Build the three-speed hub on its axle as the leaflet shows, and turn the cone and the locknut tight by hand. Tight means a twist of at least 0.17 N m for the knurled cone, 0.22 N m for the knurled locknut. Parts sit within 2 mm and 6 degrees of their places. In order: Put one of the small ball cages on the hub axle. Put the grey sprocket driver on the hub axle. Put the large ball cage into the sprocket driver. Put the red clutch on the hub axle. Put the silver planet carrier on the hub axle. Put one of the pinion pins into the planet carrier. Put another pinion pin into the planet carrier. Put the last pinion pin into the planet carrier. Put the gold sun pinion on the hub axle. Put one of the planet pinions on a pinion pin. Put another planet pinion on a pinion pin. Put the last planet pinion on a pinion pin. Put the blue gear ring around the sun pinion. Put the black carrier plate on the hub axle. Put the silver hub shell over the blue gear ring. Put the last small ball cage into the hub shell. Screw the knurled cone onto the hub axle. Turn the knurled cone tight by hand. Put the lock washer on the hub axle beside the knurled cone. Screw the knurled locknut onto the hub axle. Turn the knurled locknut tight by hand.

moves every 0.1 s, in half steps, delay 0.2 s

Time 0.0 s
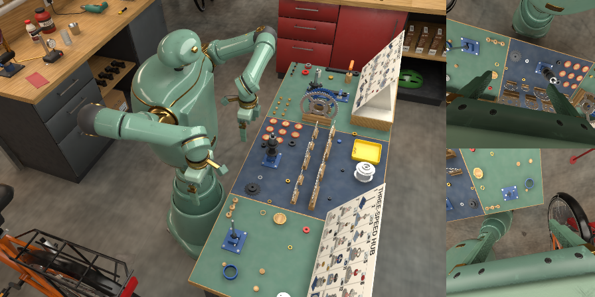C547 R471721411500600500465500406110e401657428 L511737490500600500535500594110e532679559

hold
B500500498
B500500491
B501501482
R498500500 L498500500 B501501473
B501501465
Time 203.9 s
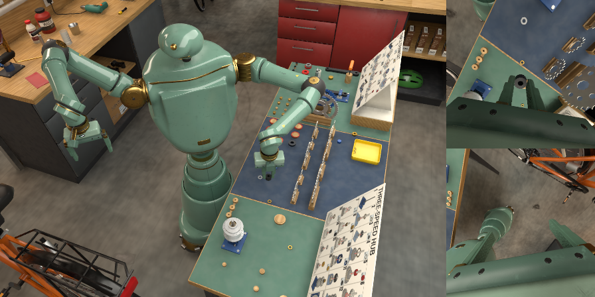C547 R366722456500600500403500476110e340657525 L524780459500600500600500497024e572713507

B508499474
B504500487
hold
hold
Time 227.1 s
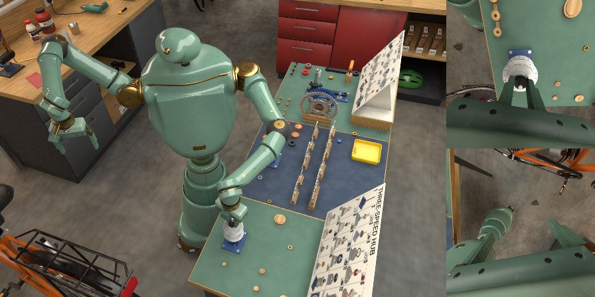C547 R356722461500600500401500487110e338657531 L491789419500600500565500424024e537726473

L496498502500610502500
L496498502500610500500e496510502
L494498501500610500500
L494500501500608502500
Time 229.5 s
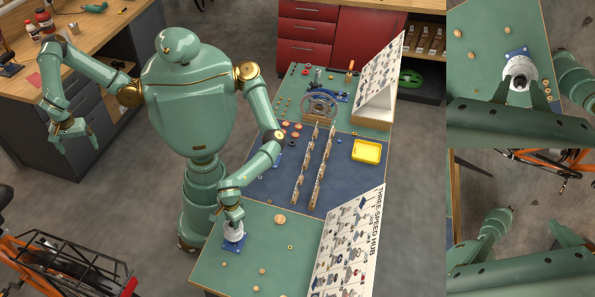C547 R356722461500600500401500487110e338657531 L490789419501600500430500571034e534738476

L502500500500400500500e506482497
L500498500500400500500
L500498502500400500500
L500498502500402500500
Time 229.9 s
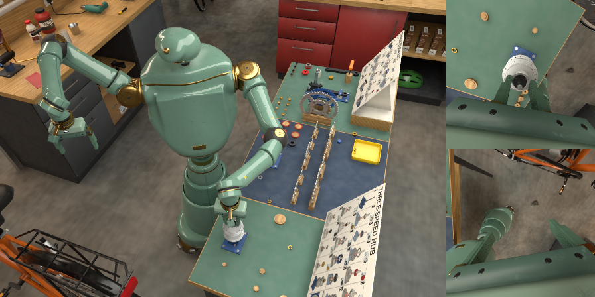C547 R356722461500600500401500487110e338657531 L490789419500600500400500502034e535734475

L500500500500402500500
L500500500500400500500
L500498500500400500500
L500498502500400500500
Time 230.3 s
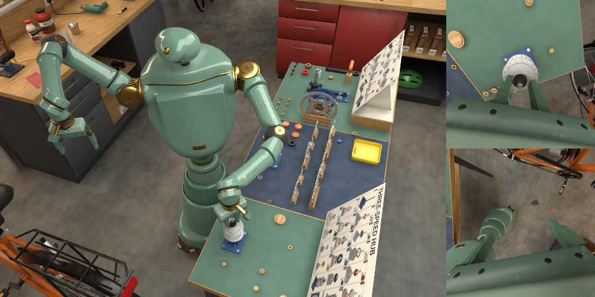C547 R356722461500600500401500487110e338657531 L490789419500600500427500432034e536732474

L500498502500402500500
L500498500500402500500
L500500500500400500500
L500498500500400500500e502478496
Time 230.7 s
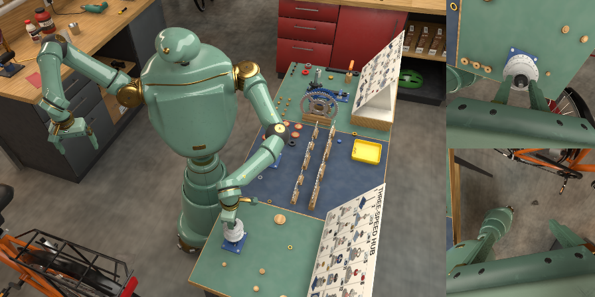C547 R356722461500600500401500487110e338657531 L490789419500600500495500400034e536729474

L500498502500402500500
L500498502500402502500
L502498500500400502500
L502498500500400500500
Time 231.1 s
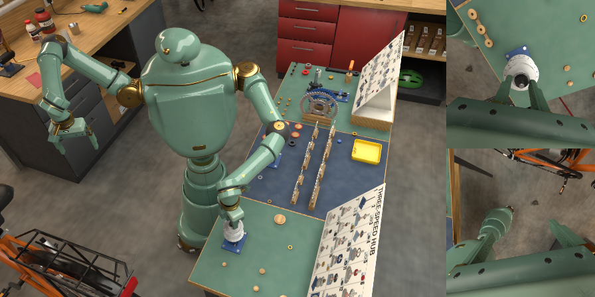C547 R356722461500600500401500487110e338657531 L490789418500600500566500425034e537725473

L500500502500402500500
L498498500500402500500
L500498500500400500500
L500498502500400500500
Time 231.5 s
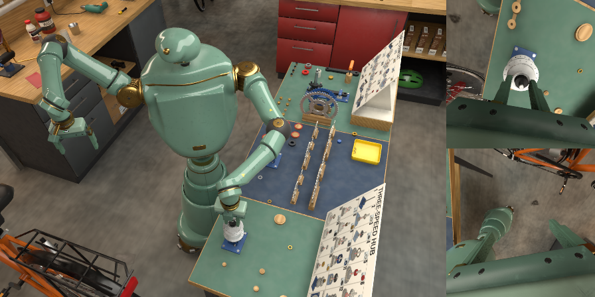C547 R356722461500600500401500487110e338657531 L490789419500600499600500492034e537721473

L500500502500402502500e496476498
L500500500500402502500
L502498500500414500466
L500498502500488500500
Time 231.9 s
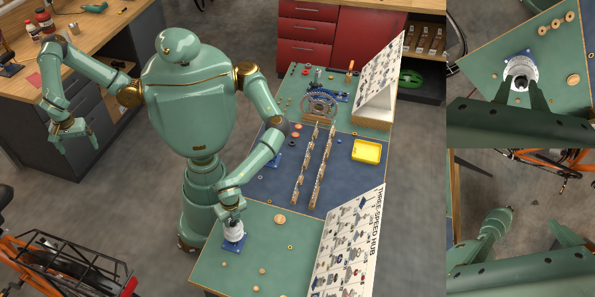C547 R356722461500600500401500487110e338657531 L490789419500600499577500564034e535716472

L500500502500568500500
L498500500500604500500
L498500500500610500500
L498500500500610502500
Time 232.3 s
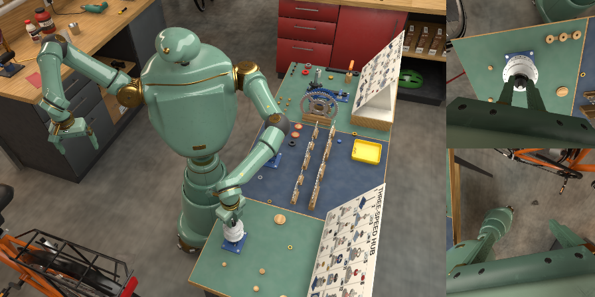C547 R356722461500600500401500487110e338657531 L490789419501600500582500557024e536718472

L496500500500610502500
L496500500500610500500
L496500500500610500500
L496500500500610502500
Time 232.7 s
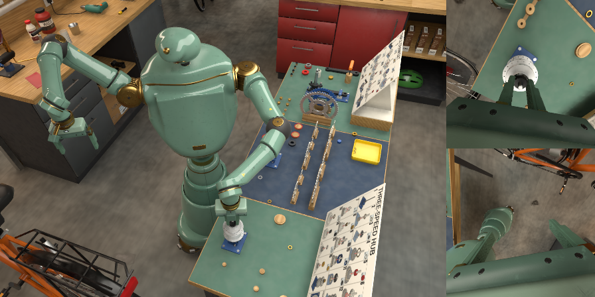C547 R356722461500600500401500487110e338657531 L491789419500600500597500478024e537723473

L494500499500610502500
L494500499500610500500
L494500499500610500500e498512502
L494500501500610502500
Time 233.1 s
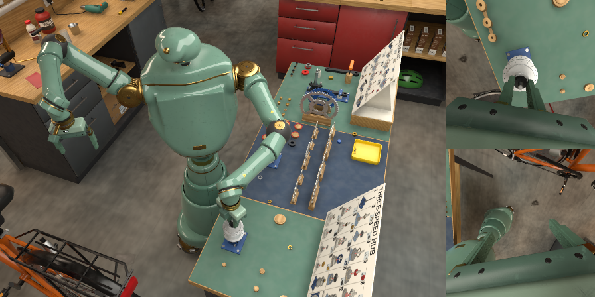C547 R356722461500600500401500487110e338657531 L491789419500600500549500413024e537727474

L494500501500610502500
L494500501502610502500
L494500501502610502500
L494500503500610500500
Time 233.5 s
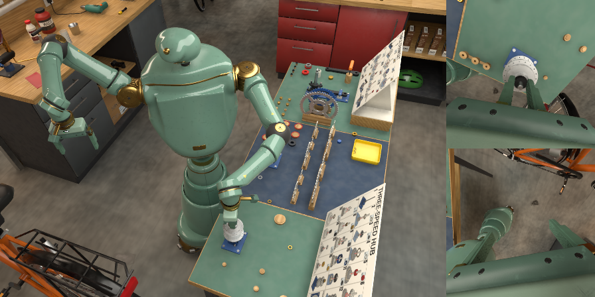C547 R356722461500600500401500487110e338657531 L491789418500600500469500405024e536730474

L494500503500610500500
L494500503502610502500
L496500504502610502500
L496500504500612500500
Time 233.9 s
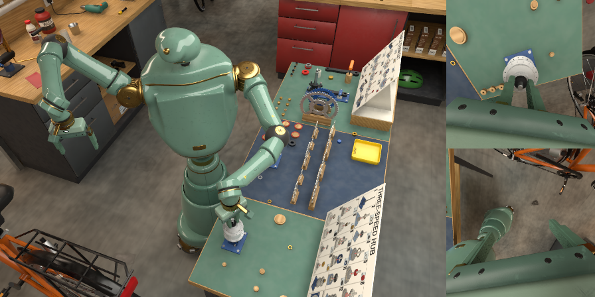C547 R356722461500600500401500487110e338657531 L490789418501600500409501458024e536734475

L496500504500612500500
L498500504502610500500
L498498504502610500500
L498498504500612502500
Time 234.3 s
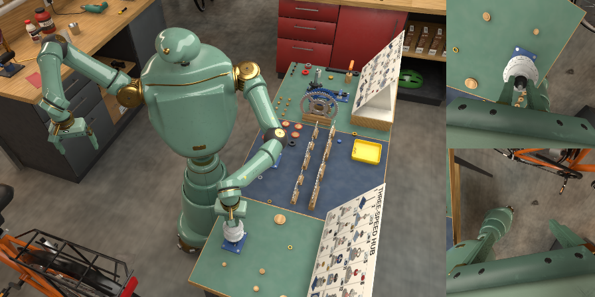C547 R356722461500600500401500487110e338657531 L490789418501600500408501539024e534737475

L498500502500604502500
L498500502500566500500
hold
hold
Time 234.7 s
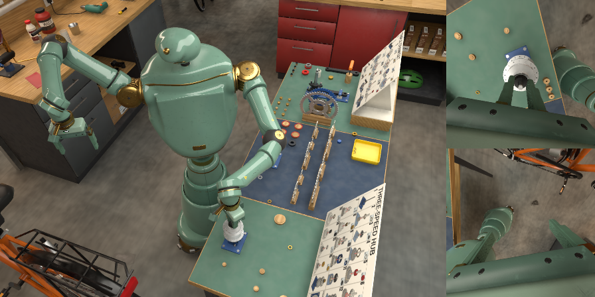C547 R356722461500600500401500487110e338657531 L490789419501600500460500592024e534740476

hold
L498500502500502500514
L498500502502502500510
hold
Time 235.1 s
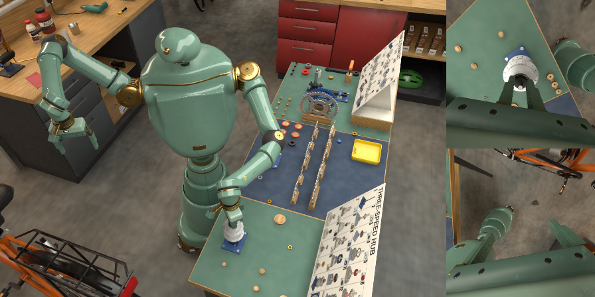C547 R356722461500600500401500487110e338657531 L490789419501600500464501593024e534740476

hold
L502498500498478500500
L502498502498438500500
L502500502500410500500
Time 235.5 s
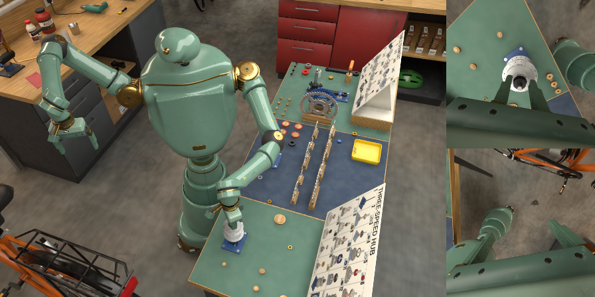C547 R356722461500600500401500487110e338657531 L490789419501600500458500591034e533740476

L500500500500404502500e506482497
L500498500500404500500
L500498502500404500500
L500498500500402500500
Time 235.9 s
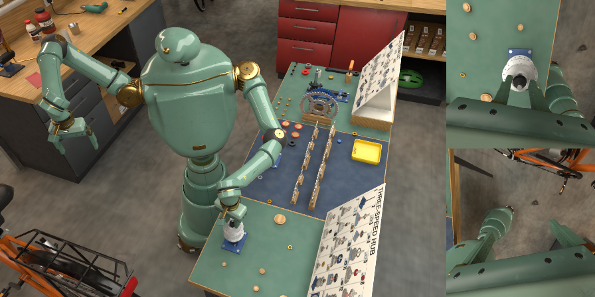C547 R356722461500600500401500487110e338657531 L490789419501600501409500541034e535736475

L500498500500402500500
L500500500500404500500
L502498500500404500500
L500498502500404500500
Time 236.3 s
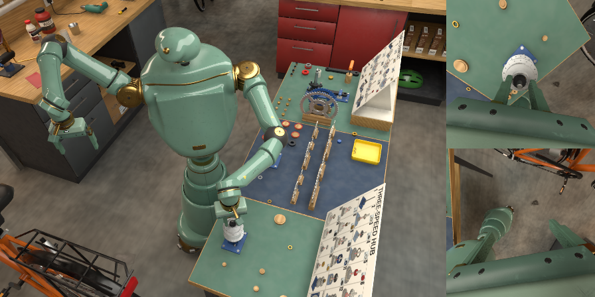C547 R356722461500600500401500487110e338657531 L490789419500600501405500468034e535734475

L500498502500404500500
L500500502500404500500
L500500502500404500500
L500498500500404500500
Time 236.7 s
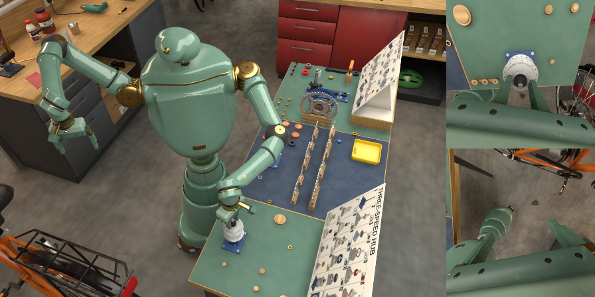C547 R356722461500600500401500487110e338657531 L490789419500600500453500412034e536731474

L500498500500402500500
L500500500500450500466
L500498500500534500500
L500498502500590500500
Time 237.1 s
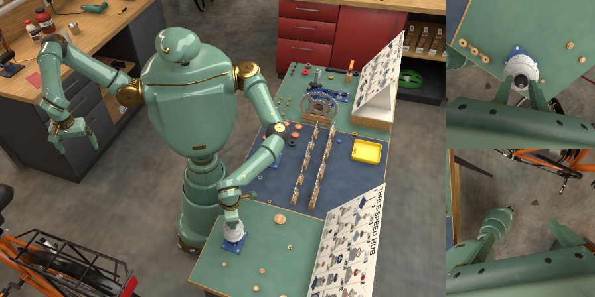C547 R356722461500600500401500487110e338657531 L490789418500600500511500401032e537729474

L500498502500608500500e500510502
L500500502500610500500
L500500500500608500500
L500500500500608500500
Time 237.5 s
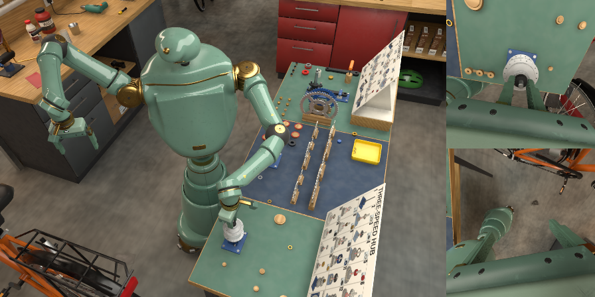C547 R356722461500600500401500487110e338657531 L490789419500600500440500420025e536731474

L500500500500610500500
L498500500500608500500
L498500500500608500500
L498500500500610502500
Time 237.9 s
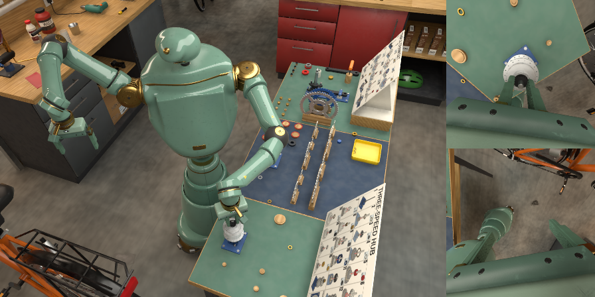C547 R356722461500600500401500487110e338657531 L490789419501600501401501489025e535735475

L496500500500608502500
L496500502500584502500
L496500502500542500500
hold
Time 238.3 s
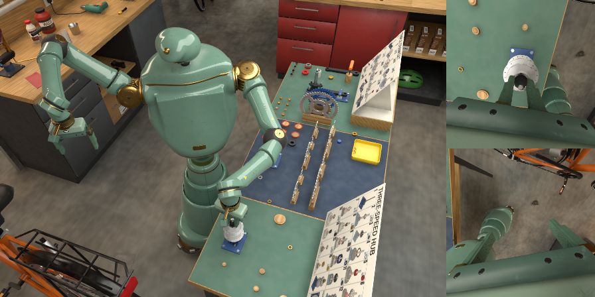C547 R356722461500600500401500487110e338657531 L490789419501600500420500560025e534738476

hold
L498500502500520502500
L498500502500538502500
L498500504500544500500
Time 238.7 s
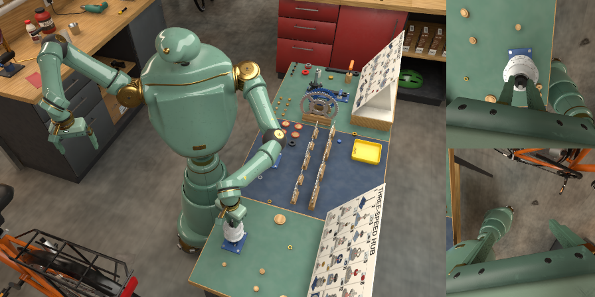C547 R356722461500600500401500487110e338657531 L490789419501600500427500569024e534738476

L498500502500546500500
L496500502500546502500
L498500502500542500500
L498500502500526500500
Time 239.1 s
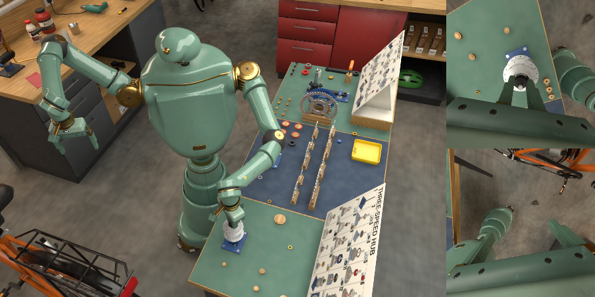C547 R356722461500600500401500487110e338657531 L490789419501600500455500589024e534739476

L500500502500510500500
hold
hold
L500500502500500500514
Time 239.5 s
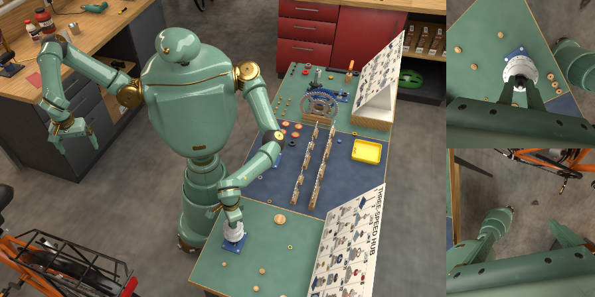C547 R356722461500600500401500487110e338657531 L490789419501600500466501594024e534740476

L500500502500500500510
L500498502
hold
L500498500500476500500
L500500500500432500500
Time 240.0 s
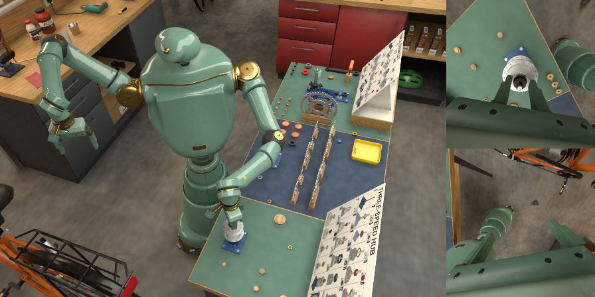C547 R356722461500600500401500487110e338657531 L490789419501600500466501594034e534740476

L500500500500402500500
L500498500500394500500
L500498502500392500500
L500498502500392502500e508480497
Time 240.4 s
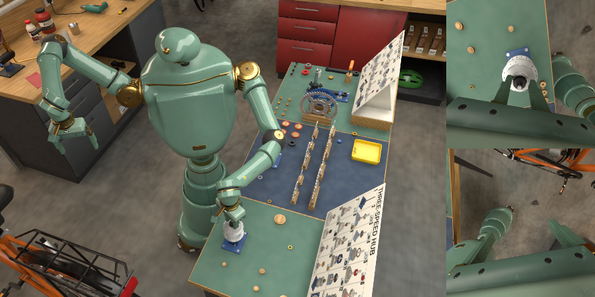C547 R356722461500600500401500487110e338657531 L490789419501600500422500562034e534738476

L502498500500394500500
L502498500500394500500
L500500502500394500500
L500500502500392500500
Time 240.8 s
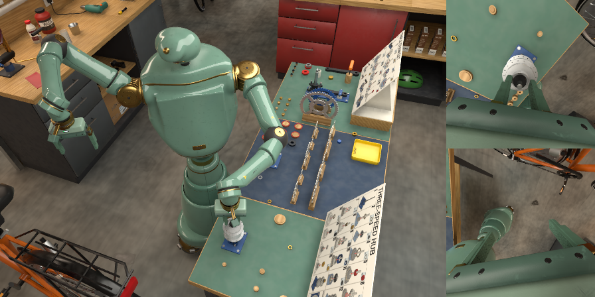C547 R356722461500600500401500487110e338657531 L490789419500600501401500484034e535734475

L500498500500392500500
L500498500500392500500
L500500502500394500500
L500498500500394500500
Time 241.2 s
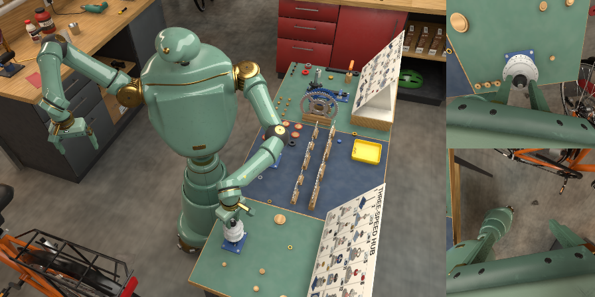C547 R356722461500600500401500487110e338657531 L490789419500600500446500416034e536731474

L500498500500394500500
L500500502500394500500
L500498500500394500500e502478496
L502498500500394500500
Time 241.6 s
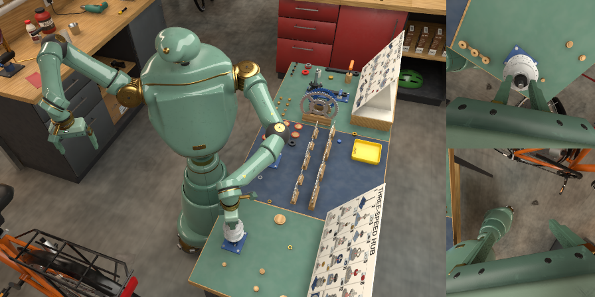C547 R356722461500600500401500487110e338657531 L490789418500600500525500403034e537728474

L500484500500416502500
L500460502500462502500
L503450510502488500504
L508456523502490498500
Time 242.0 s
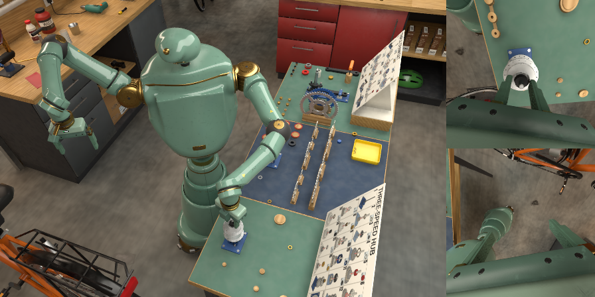C547 R356722461500600500401500487110e338657531 L490787418499600499580500440034e538722473

L515476537502484498500
L522502552504476498500
L526518567506472499500
L529526577506468499500
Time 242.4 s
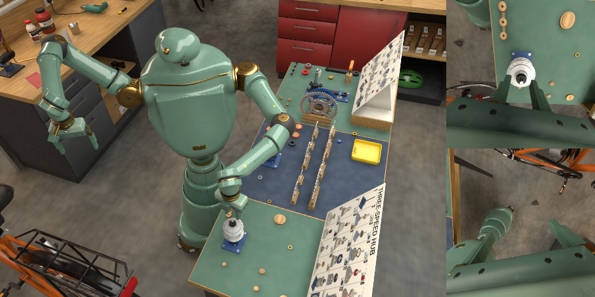C547 R356722461500600500401500487110e338657531 L492780424501600500586500449038e545717476

L531534581506464499500
L531540581508464499500
L531542583508464499500
L529542581508464499500
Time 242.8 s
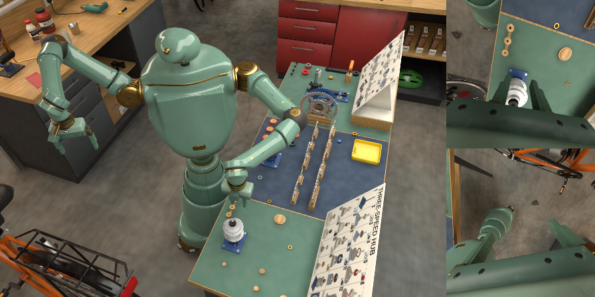C547 R356722461500600500401500487110e338657531 L499786441501600504596500473038e556718482

L529542581508464501500
L529540581508464501500
L529540581508466501500
L529542581506466501500
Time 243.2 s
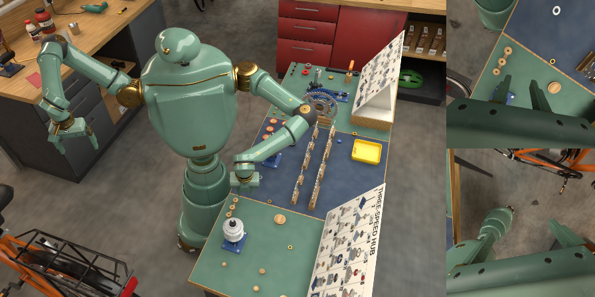C547 R356722461500600500401500487110e338657531 L506795459499600509600500501038e567721491

L529544581506464501500
L529542579506464501500
L529542579506464503500
L529540579506464503500
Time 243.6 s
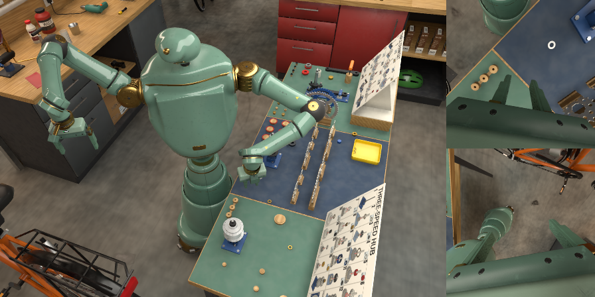C547 R356722461500600500401500487110e338657531 L513805477496599513596500528038e576726502

L528538575506468503500
L522534568506470503500
L516528552504476502500
L511524531502486502500
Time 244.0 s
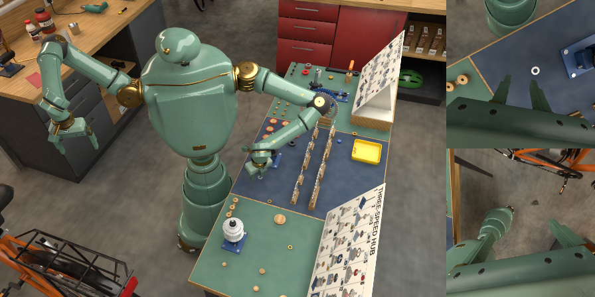C547 R356722461500600500401500487110e338657531 L519814493490598516585500553038e583729517

L505516516502494500500
L501506506
L500500502500500500500
L500500500
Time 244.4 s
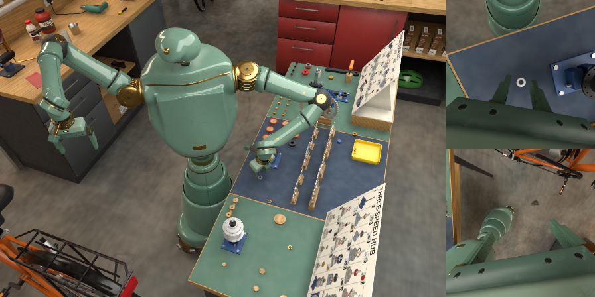C547 R356722461500600500401500487110e338657531 L521818500488598516579500561038e584730520

hold
L502508500
L502524502
L502526502
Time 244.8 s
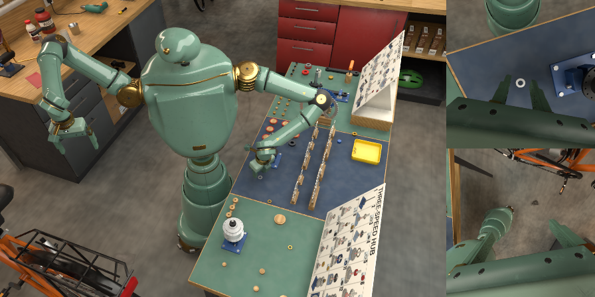C547 R356722461500600500401500487110e338657531 L521819500488598516579500561038e584731520

L502514502
hold
hold
hold
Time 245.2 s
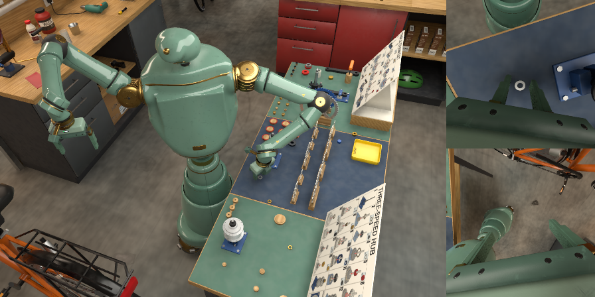C547 R356722461500600500401500487110e338657531 L521823500488598516579500561038e583733520

L500500500500500500477
hold
L500498500
hold
L500490500
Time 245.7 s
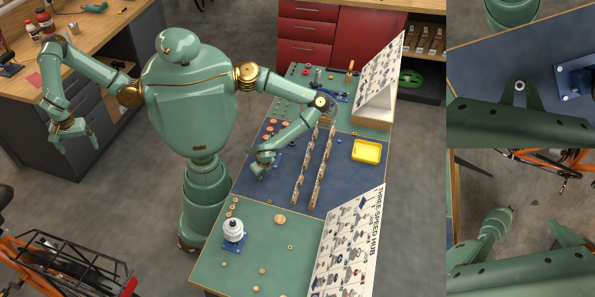C547 R356722461500600500401500487110e338657531 L521823500488598516579500561021e583733520

L500474500500500500493
L500466500500500500504
L500468500500500500500
L500478500
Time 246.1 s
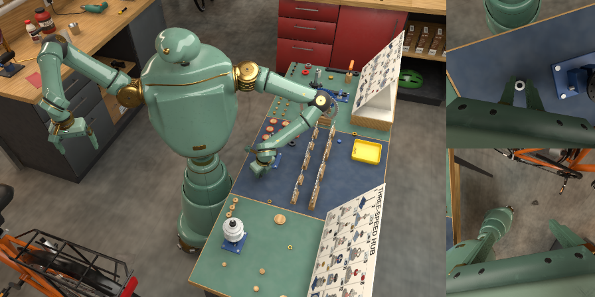C547 R356722461500600500401500487110e338657531 L521819500488598516579500561021e584730521

hold
hold
hold
hold
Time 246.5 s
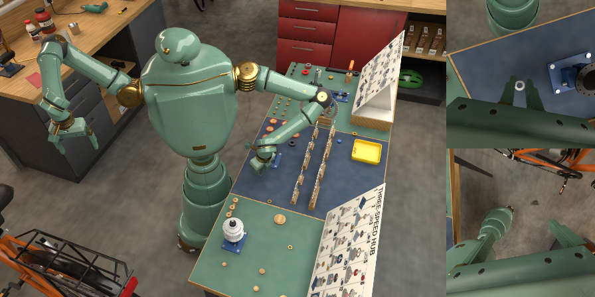C547 R356722461500600500401500487110e338657531 L521816500488598516579500561021e585729522

hold
L495488490
L490478477
L482470454
L474464433e479482442
L469458421
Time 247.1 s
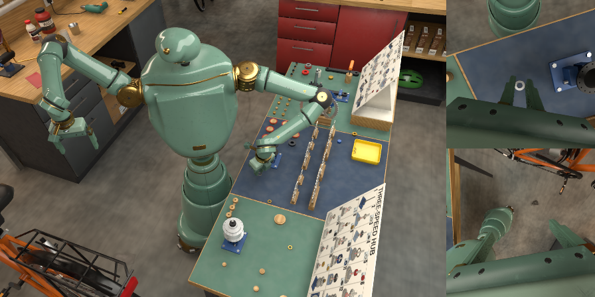C547 R356722462500600500401500487110e338657531 L520812496488598516579500561021e583728518

L465454413
L464454409
L464454409
L464452411
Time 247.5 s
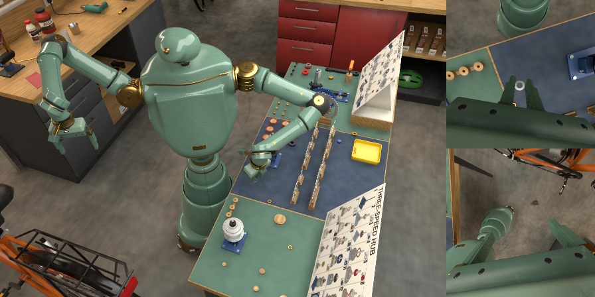C547 R356722461500600500401500487110e338657531 L513803478488598517579500561021e576723502

L464452411
L466454411
L466454411
L464454411
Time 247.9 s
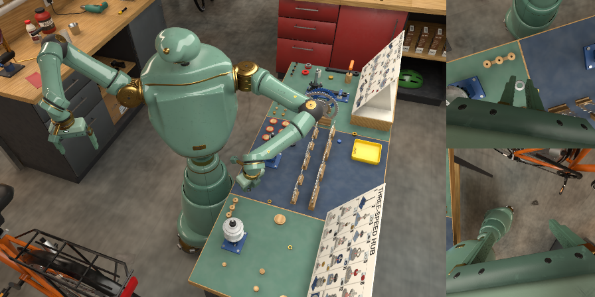C547 R356722461500600500401500487110e338657531 L504793458488598517579500561021e565718489

L464454411
L464458411
L464468411
L469482423
